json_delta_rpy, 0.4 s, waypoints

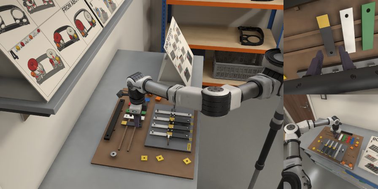R 795 80 42, 0 0 -100, 0 -100 0, 38. Base. Camera 573 1006 915, 17 -78 -60, -98 -20 -2

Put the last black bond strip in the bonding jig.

{"arm": {"position": {"x": -0.5, "y": -0.5, "z": -15.5}, "rotation": {"roll": -0.3, "pitch": -0.5, "yaw": 0.4}}, "base": {"forward": 0.3, "left": 0.5, "turn_left": 0.0}}
